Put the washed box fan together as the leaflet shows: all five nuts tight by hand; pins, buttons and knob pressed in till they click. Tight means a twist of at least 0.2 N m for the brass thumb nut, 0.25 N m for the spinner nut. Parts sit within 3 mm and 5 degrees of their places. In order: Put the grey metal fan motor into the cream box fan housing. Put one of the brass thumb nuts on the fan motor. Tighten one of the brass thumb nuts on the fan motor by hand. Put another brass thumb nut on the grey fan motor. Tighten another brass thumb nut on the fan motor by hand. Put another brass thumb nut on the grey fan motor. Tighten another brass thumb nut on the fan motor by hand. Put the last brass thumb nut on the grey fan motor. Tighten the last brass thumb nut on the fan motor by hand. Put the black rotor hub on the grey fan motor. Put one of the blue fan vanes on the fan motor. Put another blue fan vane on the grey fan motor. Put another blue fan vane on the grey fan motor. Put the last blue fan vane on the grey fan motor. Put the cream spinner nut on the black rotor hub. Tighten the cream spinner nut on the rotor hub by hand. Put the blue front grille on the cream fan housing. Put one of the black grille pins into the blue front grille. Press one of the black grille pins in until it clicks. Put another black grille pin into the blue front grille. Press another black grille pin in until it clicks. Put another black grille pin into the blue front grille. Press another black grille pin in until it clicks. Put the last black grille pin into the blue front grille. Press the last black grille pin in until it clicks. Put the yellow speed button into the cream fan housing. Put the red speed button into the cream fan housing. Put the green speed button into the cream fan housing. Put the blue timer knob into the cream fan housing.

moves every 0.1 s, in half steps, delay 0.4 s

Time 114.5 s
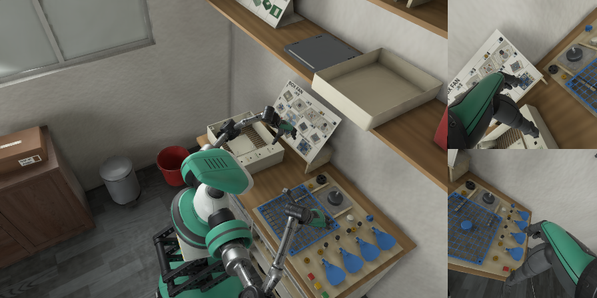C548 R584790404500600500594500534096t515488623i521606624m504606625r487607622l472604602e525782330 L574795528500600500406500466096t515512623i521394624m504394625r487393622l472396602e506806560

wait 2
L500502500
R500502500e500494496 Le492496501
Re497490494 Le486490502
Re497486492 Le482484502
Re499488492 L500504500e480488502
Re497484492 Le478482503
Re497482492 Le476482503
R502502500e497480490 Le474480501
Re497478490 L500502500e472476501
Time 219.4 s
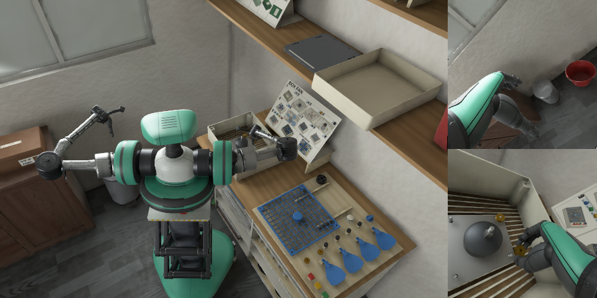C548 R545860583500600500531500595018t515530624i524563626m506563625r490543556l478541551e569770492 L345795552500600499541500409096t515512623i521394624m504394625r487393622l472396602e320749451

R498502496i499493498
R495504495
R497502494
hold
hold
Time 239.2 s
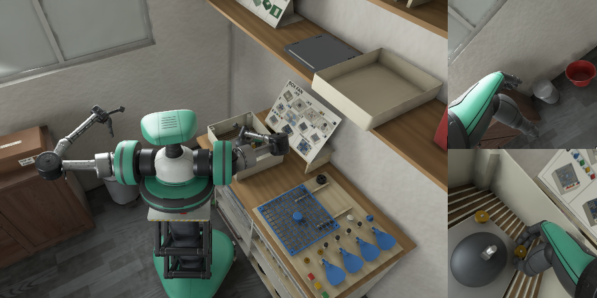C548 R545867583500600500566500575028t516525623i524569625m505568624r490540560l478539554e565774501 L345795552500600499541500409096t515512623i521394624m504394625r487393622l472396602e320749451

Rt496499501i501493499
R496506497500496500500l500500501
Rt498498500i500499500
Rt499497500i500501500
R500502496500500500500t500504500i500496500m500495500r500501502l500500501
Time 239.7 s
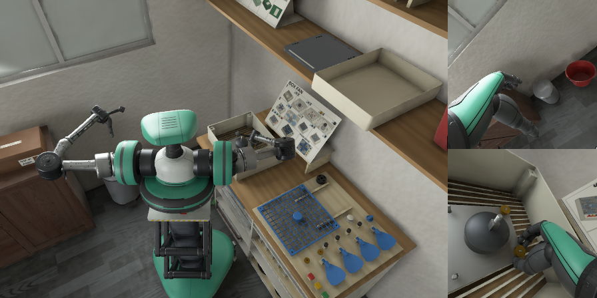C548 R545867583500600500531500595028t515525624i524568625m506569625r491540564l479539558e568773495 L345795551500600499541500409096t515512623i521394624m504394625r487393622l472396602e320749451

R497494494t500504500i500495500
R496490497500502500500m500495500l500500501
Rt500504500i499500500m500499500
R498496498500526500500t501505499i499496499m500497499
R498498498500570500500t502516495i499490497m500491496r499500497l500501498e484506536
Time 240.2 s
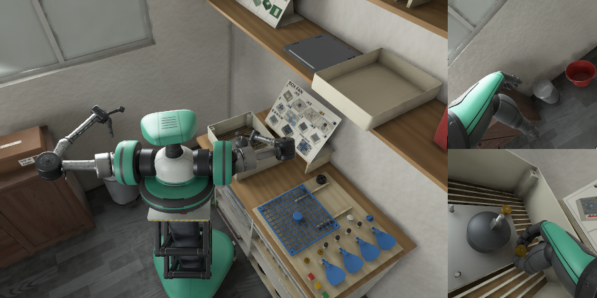C548 R545866582500600500531500595022t515529624i524566626m506566626r491540566l479539559e568772494 L345795552500600499541500409096t515512623i521394624m504394625r487393622l472396602e320749451

R498498500500600500500t503524491i498485495m499486494l501500497
R498500500500610500500t504527489i498483494m499485493r500500497l501500497
R498500500498612500500r500500497l501501498e451518576
R498498498498612500500t505528488i497483494m500486494l501500498
R498498498498612500500r500500497l500500498
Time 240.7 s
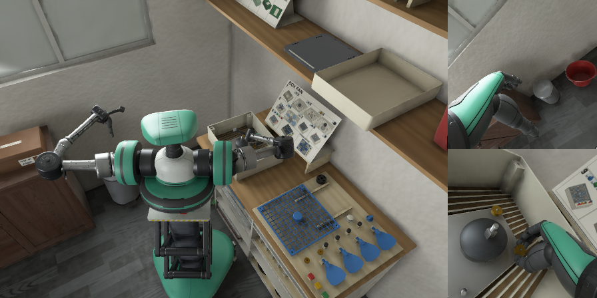C548 R544866582500600500569500573017t514532624i524565625m506564625r490541564l479539558e565774500 L345794551500600499541500409096t515512623i521394624m504394625r487393622l472396602e320749451

R498500498498612500500t505527489i497484495l500500498e437526562
R500500498496612500500t504526490m499487495r500501497l500500498
R500500498496612502500t503525490i498485495m499488495l500501498
R500500496498586502500t501513496i499492498m499494498r500500499l500500499
R500500496t500501500i499500500m500501500r500499501l500500501
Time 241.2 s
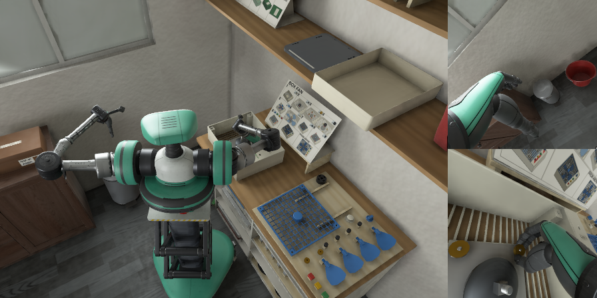C548 R544866582500600501598500478016t515532624i524565625m507563625r490540560l479540554e550780518 L345795552500600499541500409096t515512623i521394624m504394625r487393622l472396602e320749451

R500500496500480498500t499500500i499501500
R502500498500428498500t500499500i499502500m501503500r500500501e540478477
R502498500502398500500i500502500r500500501
R502498500502388500500t500499499i500503500m500503500
R500498500502388500500t499495499i500505499m500505500r500500502l500500502e562468444
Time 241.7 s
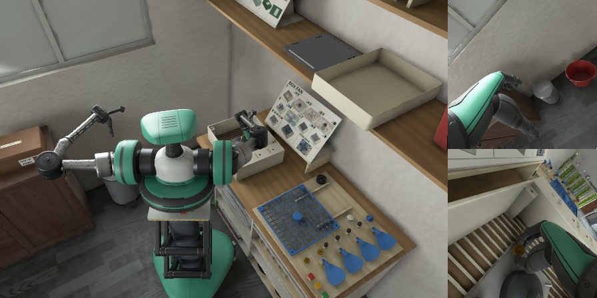C548 R544866582500600500578500437020t515529625i524566626m506563625r490540559l478540554e542785524 L345795552500600499541499409096t515512623i521394624m504394625r487393622l472396602e320749451

R500498500502388500500t499494500i500503500l500499504
R500498500502388500500t500496500i499500500r500500502
R500498500502388498500t500499500i500499500r500500502l501499503e550474429
R500498500502388500500t500501500m499500500r500500504l501500502
R500498500500388500500t501507499i500497499m499497499r500500503
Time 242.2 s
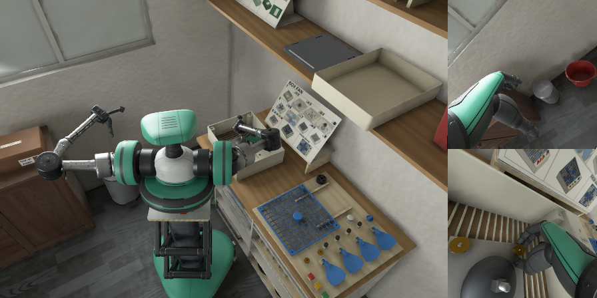C548 R544866582500600500594500534031t515524624i524571625m507569625r490540561l478539557e557777511 L345795552500600499541500409096t515512623i521394624m504394625r487393622l472396602e320749451

R502498500502412500500t500501500i500498500m500498500r500500502l500500501
R502498502504458502500t500503501i500496501m500501501
Ri500497501
R500500500500502500500t500503500i500495500
R500500500500528500500t500505500i500495500
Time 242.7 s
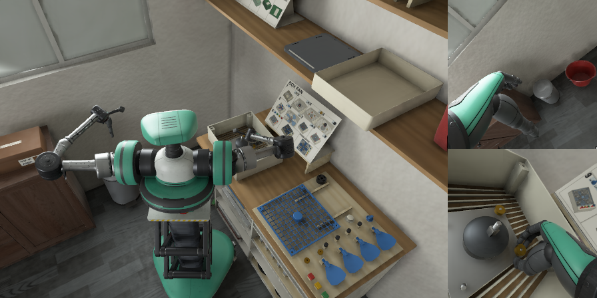C548 R544866582501600499535501594026t515527623i524568625m506568625r490540565l479539559e568772495 L345795551500600499541500409096t515512623i521394624m504394625r487393622l472396602e320749451

R500500500500570502500t500507499i499495499m500496499
R500500500500600502500t501517495i498491497m500490497r500501498l500501498e469512562
R502502500498612500500t503526489i497486494m500486494r500500497l501500497
R502500498498612500500t504527488i497484494m499487494l501501497
R502500496498612500500t503528488i497483494m499486495r500500497l501501497e446522573
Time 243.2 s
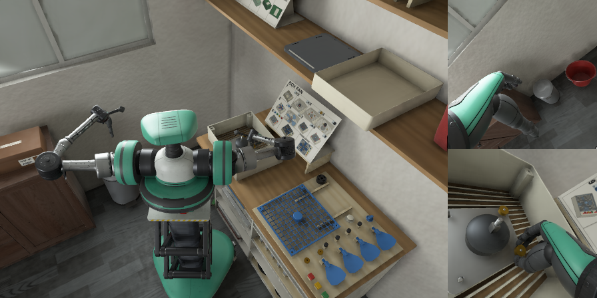C548 R544866582499600500561500580019t515531624i524564626m506568625r490540566l479539559e567773497 L345795551500600499541500409096t515512623i521394624m504394625r487393622l472396602e320749451

R502500496496612500500r500500497
R500500496496612500500l500500498
R499502494496610500500m500488495r500500497l500500498
R499502494496610500500t501527489l500500498e435528546
R497502494498586500500t500514496i499492498m500494498r500500499l500500499
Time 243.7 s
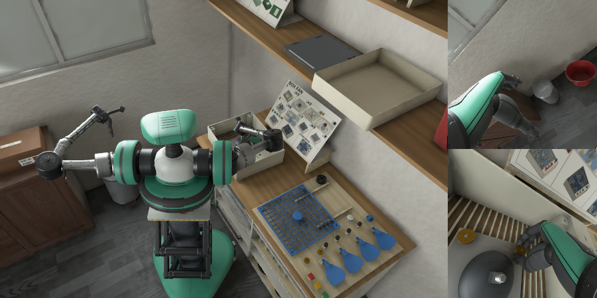C548 R544866583499600501599501488017t516533624i524563625m505565625r491540561l479540555e554779516 L345795552500600499541500409096t515512623i521394624m504394625r487393622l472396602e320749451

Rt500501500i500501500m500500501r500500502l500500501
R500500496500482500500t500499500m500501500r500500502
R500500498500428500500t499499500i499502500m500502500
R502500500502398500500t499499500i499501500m500503500e560470461
R502500500502386500500t499499499i500502500m500503500
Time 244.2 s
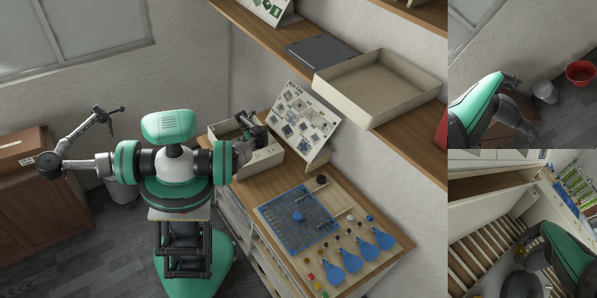C548 R544866582501600500570500428019t517531624i525565626m505566625r491540560l479540554e540785525 L345795552500600499541500409096t515512623i521394624m504394625r487393622l472396602e320749451

R500498500500386500500t498495499i500504499m500504500r500500502l500500502
R500496500500386500500t498494499m500502500l500500503
R500498500502386500500t499496500i500502500m501500500e556472431
R500498502502386500500r499500502l500500502
R498498502502386500500i500501500m501500500r499500504l500499503
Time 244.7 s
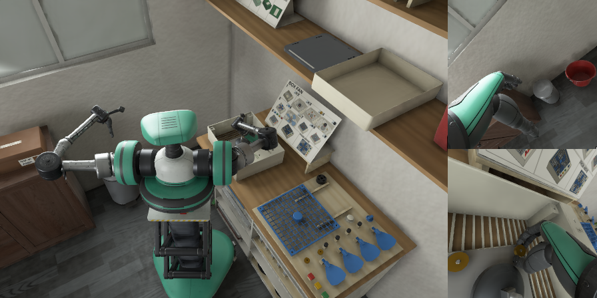C548 R544866582500600499599500513028t516526624i524569625m505570625r491540561l479540555e554779515 L345795552500600499541500409096t515512623i521394624m504394625r487393622l472396602e320749451

R500498500502386500500t500508499i499497499m500497499r500500502l500499501
R500496500502412502500t500501500i500498500m500498500r500500502l500499501
R500496500504456502500t500503501i500493501m500496501
Rt500497501i500497501m500497501
R500500500500500500500i500495500m500495500
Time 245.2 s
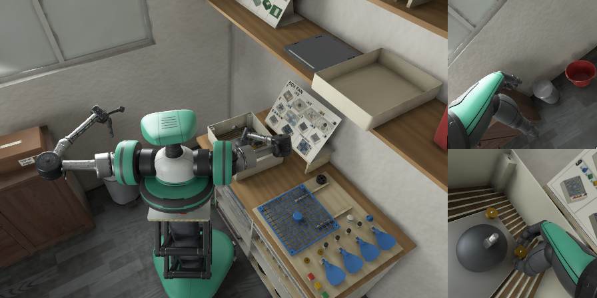C548 R544866582501600499541501591027t515527624i523569625m506568624r490540565l478539559e567773497 L345795551500600499541500409096t515512623i521394624m504394625r487393622l472396602e320749451

R500500500500528500500t500502499m500499499l501500500e494498517
R500500500500570502500t501515497i499492498m500494498r500500498l501501499
R498498500500600502500t502526492i498488496m499490496r500500497l501500497
R500498500500612500500t503530489i498485494m499486494r500500497l501500497e459518574
R500500500498614500500r500500497
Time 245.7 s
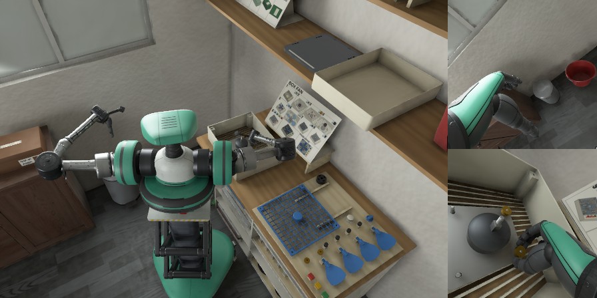C548 R544866582500600500545500590022t515526624i524563626m507565625r490540566l479539559e568772495 L345795552500600499541500409096t515512623i521394624m504394625r487393622l472396602e320749451

R500500500498612500500i497484494m499485493r500500497l501500498
R500500498496612500500t504528489i497485495r500500497l500500498e440524570
R500500496496612500500r500500497l500500498
R498500496498610500500t504527489m500486494r500501497l500500498
R496500497498610500500t503526490i498486495m500487495l500501498
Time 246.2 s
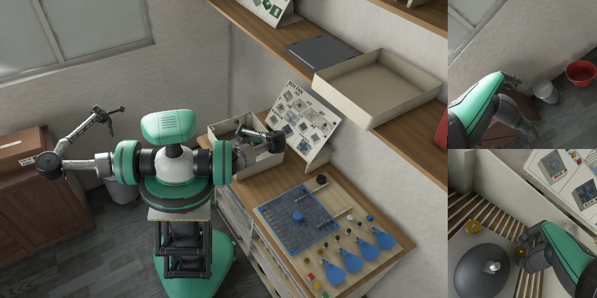C548 R544866583499600501598500519017t514530624i524561625m506564625r490540562l479539556e557778512 L345795552500600499541500409096t515512623i521394624m504394625r487393622l472396602e320749451

R496500497498586502500t501513496i499493497m500493497r500500499l500500499
Rt499500500i499500500m499500500r500499501l500500501
R496500498500482500500t499499500i499501500m499501500e508490497
R498500498500428500500t499499500i499501500m500501500
R500500500500396500500t499499500i500501500m500502500r500500501
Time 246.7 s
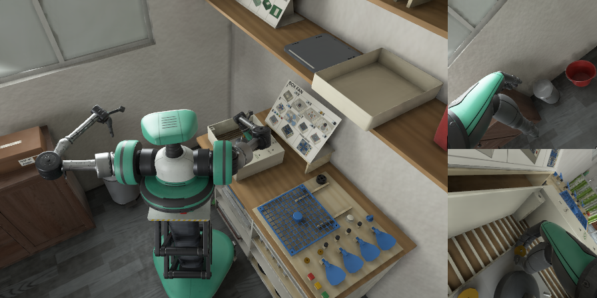C548 R545866582500600500569500427018t516530624i524562625m506564625r490540558l479540553e541785524 L345795552500600499541500409096t515512623i521394624m504394625r487393622l472396602e320749451

R500500500502388500500t500498500i500501500m500503500e563468452
R500498502502388500500t500495500i500505499m500504500r500500502l500500502
R500498500502388500500t500496500m501503500r500501504
R500498500502388500500i500503500
R500498500502388500500r500501503l500500502e551476425
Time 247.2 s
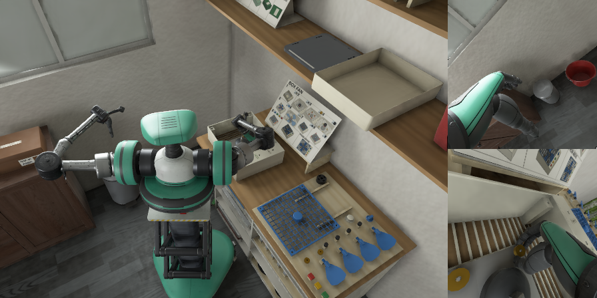C548 R544866582500600500600500493024t515527624i524566626m505567625r490539560l478540554e551780518 L345795551500600499541500409096t515512623i521394624m504394625r487393622l472396602e320749451

R502498500502388500500r500500502
R502498500502388500500r500500502l500500502
R502498500502412500500
R502498502502456500500l501500502
R502498502
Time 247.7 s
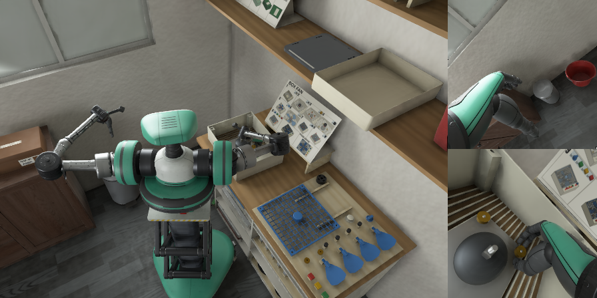C548 R544866582500600499565500576031t515524624i524570626m506570625r491540564l478539557e565774500 L345794551500600499541500409096t515512623i521394624m504394625r487393622l472396602e320749451

hold
hold
R500500496t500504500i500494499m500496500
R499500494500502500500i500494499
R500500496500504500500t500504500i500495500m500496500
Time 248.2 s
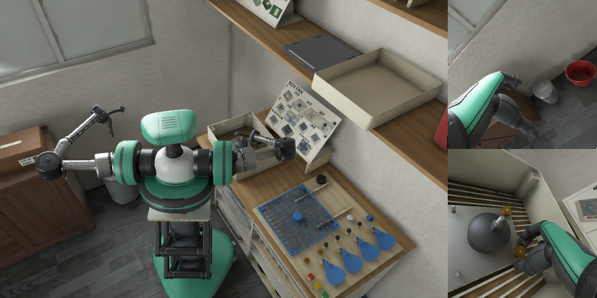C548 R544866582500600500530500595031t515524624i524570626m506570625r491540566l479539559e568772493 L345795552500600499541500409096t515512623i521394624m504394625r487393622l472396602e320749451

R500500498500512500500t500503500i500497500m500501500
R500500500500548502500t500503500i500502500m500501500e489500527
R500500500500588502500t500503500
R500500500500608500500t500504500
R498500500498612500500t501505499i499496500m500497499
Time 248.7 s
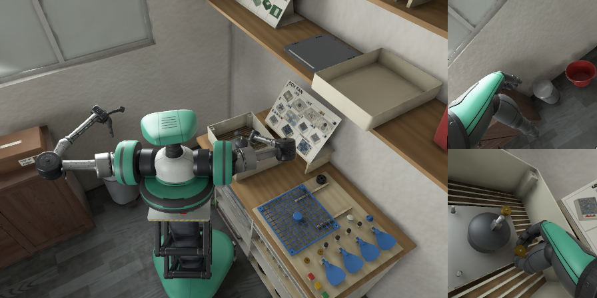C548 R544866581500600500538500592022t515529624i524565625m506568625r491540566l479539559e568773493 L345795552500600499541500409096t515512623i521394624m504394625r487393622l472396602e320749451

R498500500498612500500t502517495i498490498m500491497r499500498l500500498e449520575
R500500500498612500500t503526489i498485495m499487494r500500497
R500500498496612500500t503528488i498484495m499487495r500500497l500500497
R500500498496612500500t504528488i498484495r500500497e439526558
R500500498496610500500i497484495r500500497l501501498
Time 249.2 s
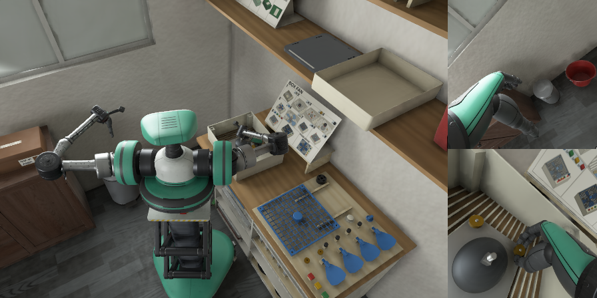C548 R544866582499600501598500519019t515532624i524565625m506565625r490540565l479539558e559777509 L345795552500600499541500409096t515512623i521394624m504394625r487393622l472396602e320749451

R500500496498602500500t502521492i497488496m500492497
R499500494498562500500t501507498i499496499m500498499r500500501l500500501
R499500494498512500500t499500500i500501500m500501500
R502500496500454500500t499500500i500502500m500502500e526484485
R502500498502410500500t499499500i500502500m500503500
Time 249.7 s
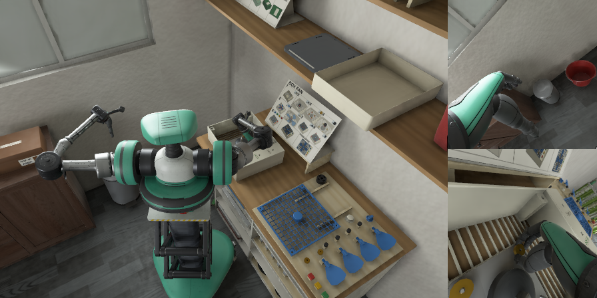C548 R544866582500600500575500434016t515532624i525565625m505563624r490540561l479540555e543784524 L345795552500600499541500409096t515512623i521394624m504394625r487393622l472396602e320749451

R502500498502390500500t499499499i500502500m500503500
R502498500502386500500t499498499i500503500m500504500e562468446
R500498502502384500500m500502500
R498498502502384500500t500499500m500499500
R498500498502384500500t500498501i499501500m500500501r500500502l500499501e555476425
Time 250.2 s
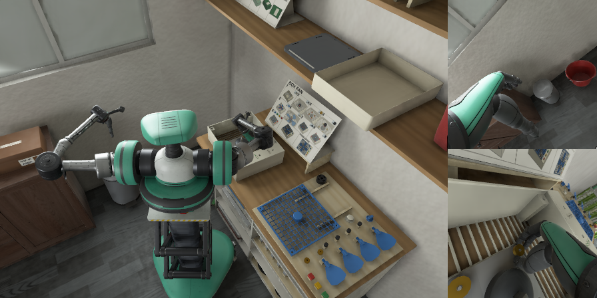C548 R544866581500600500596500471023t515528624i526567625m505566624r490540562l479540556e550781519 L345795552500600499541500409096t515512623i521394624m504394625r487393622l472396602e320749451

R498498500502384500500t500499501i498498500m501501502r500500504l500499503
R498496500502384500500t501503500i498497500m501501501r500500503
R498496498502392500500t500502500i499498500m501499500
R498496498502432500500t500505500i500495500m500495500
hold
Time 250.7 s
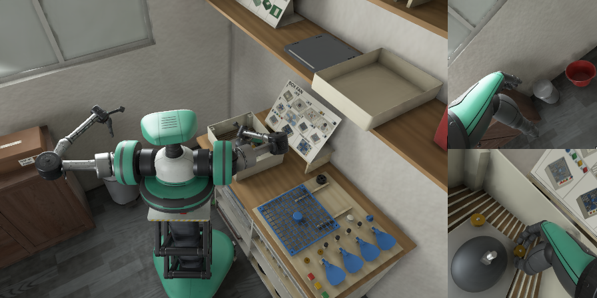C548 R544866582500600499566500576027t515526624i524569625m506568625r490540565l478539559e564774502 L345795552500600499541500409096t515512623i521394624m504394625r487393622l472396602e320749451

Rt500499500i500495500m500495500
R498500500502508502500t501507498i500497499m500497499
R498500498500548502500t502520494i499492497m500493496r500501498l501501498e489500527
R498500498500588500500t503530489i498488496m499488494r500500497
R498500500500608500500t504530488i498486495m499485493l501500497
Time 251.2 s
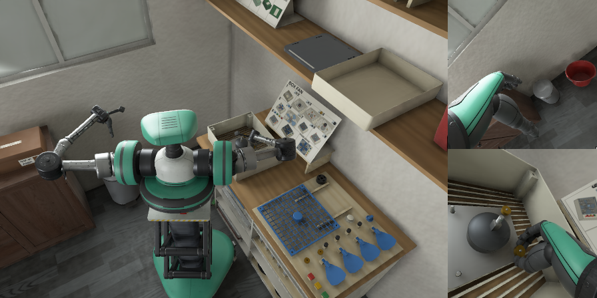C548 R544866582500600500532500595021t515527625i524564626m506564626r490540566l478539559e568772493 L345795552500600499541500409096t515512623i521394624m504394625r487393622l472396602e320749451

R500500500498612500500i497485495m499484493r500500497l500500498
R500500498498612500500r500500497l500500498e449522575
R500500498498612500500r500500497l500500498
R500500496496612500500t503527489i498486495m500485494r500500497l500501498e439524566
R500502496496612500500
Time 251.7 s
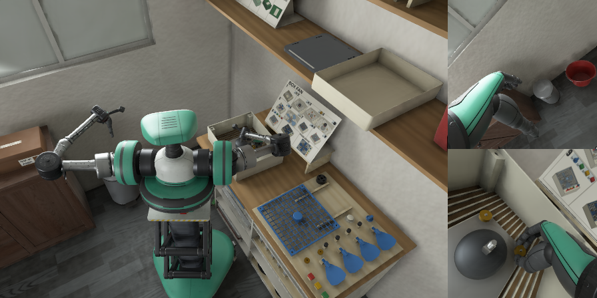C548 R544866582499600501592500539017t515531624i524563625m506564625r491540562l479540556e562776506 L345795552500600499541500409096t515512623i521394624m504394625r487393622l472396602e320749451

R500502496498610500500t501526490i498487496m500487495r499501497l500501498
R497502494498602502500t501519493i498490497m499490496r500501499
R497502494498562502500t500507498i499497499m499497499r500500501l500499500
R498502496498512500500t500499500i500501500m500501500l500499501e491498507
R500500498500454500500l500500501
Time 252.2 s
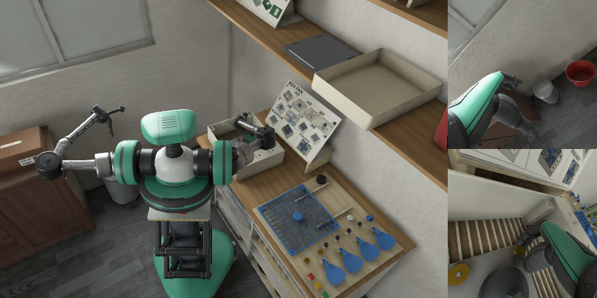C548 R544866582500600501586500449017t516531624i524563625m507564625r490541558l479541553e546783522 L345795552500600499541500409096t515512623i521394624m504394625r487393622l472396602e320749451

R500500500502410500500t499499500i500502500m500502500
R502498500502390500500t499499500i500502500m500503500
R500498500502386500500t499495500i500504500m500505500r500500501l501500501e560466448
R500498502502388500500i500504500r500500503l501499503
R500498502502388500500t499497500i500502500m500502500r500500504l500499504
